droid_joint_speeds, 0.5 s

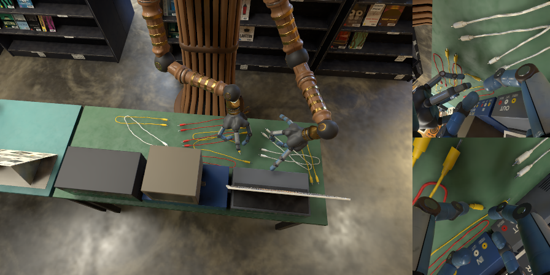R joints 0 15 -60 94 -10 -76 57, 574 210 860, 53 19 -83, 84 3 54, 64, tips 0 -42 179, 30 0 179, 0 42 179, -34 0 132. L joints 69 31 -59 84 63 -110 -101, 576 390 909, -11 -58 -81, 15 79 -59, 18, tips 0 19 163, 145 0 157, 0 -19 163, -146 0 158. Torso joints 499. Base. Camera 1098 121 2061, -41 -6 -91, -9 100 -3

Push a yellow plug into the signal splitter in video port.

[0.10, 0.02, -0.16, 0.00, 0.00, 0.05, -0.42, 0.67, 0.000, 0.000, 0.000, 0.000, 0.000, 0.000, 0.000, 0.000, 0.000, 0.000, 0.000, 0.000, 0.00, 0.00, 0.00, 0.00, 0.00, 0.00, 0.00, 0.91, 0.000, 0.000, 0.000, 0.000, 0.000, 0.000, 0.000, 0.000, 0.000, 0.000, 0.000, 0.000, 0.001, 0.000, 0.000, 0.000]
